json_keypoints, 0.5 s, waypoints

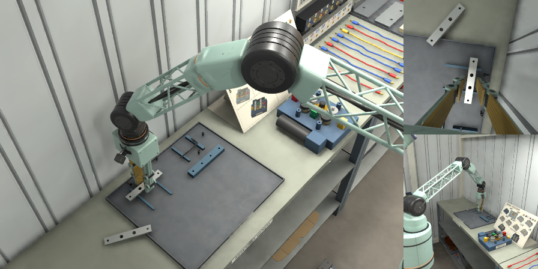R 905 432 820, 0 0 -100, 100 1 0, 36. Base. Camera 122 929 2099, 46 -46 -76, -73 -69 -3
{"arm": {"points": [905.4, 431.9, 939.6, 877.1, 431.5, 819.6, 933.5, 432.2, 819.6]}, "base": [0.0, 0.0, 0.000]}

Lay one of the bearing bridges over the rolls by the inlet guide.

{"arm": {"points": [905.3, 431.8, 938.4, 895.2, 431.7, 818.4, 915.6, 432.0, 818.4]}, "base": [-0.1, 0.0, 0.000]}
